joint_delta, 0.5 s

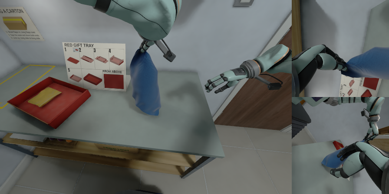R joints 108 70 -111 76 -25 86 45, 536 -205 997, 0 42 -91, -26 88 41, 35, tips 12 15 104, 18 63 105, 3 63 106. L joints 157 40 -125 102 102 -72 83, 566 75 1143, 33 50 -80, -93 32 -18, 0, tips 13 -33 106, 17 -44 106, 2 -41 106. Torso joints 194. Base. Head 8 36. Camera 178 11 1313, 67 11 -73, 14 -99 -3

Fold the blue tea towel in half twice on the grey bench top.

R500501500501500500500500t500500500i500500500m500500500 L454485553490491358452500t502474490i499517493m502507496 B500500500
